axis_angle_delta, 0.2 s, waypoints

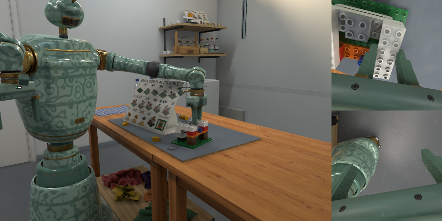R 292 -373 206, 0 0 -100, 0 -100 0, 110. L 657 256 102, 1 0 -100, 22 98 0, 30. Base. Camera 1052 -826 386, -45 87 -20, 89 46 -1

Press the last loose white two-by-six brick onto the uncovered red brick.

right position: 0.2 0.1 0.0; rotation: -0.32 0.94 -0.08 0.1
left position: 0.0 0.0 -1.6; rotation: -0.26 0.58 0.77 0.4; gripper: 2.1
base: 0.0 0.0 0.0
